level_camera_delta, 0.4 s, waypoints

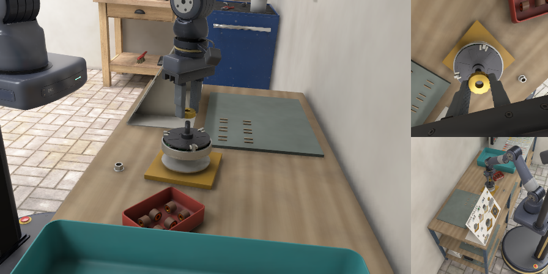R -20 297 740, -1 100 0, -66 0 -75, 33. Base. Camera 445, 3 44 90, 100 -7 0

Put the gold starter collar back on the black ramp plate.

R501504500500500499467
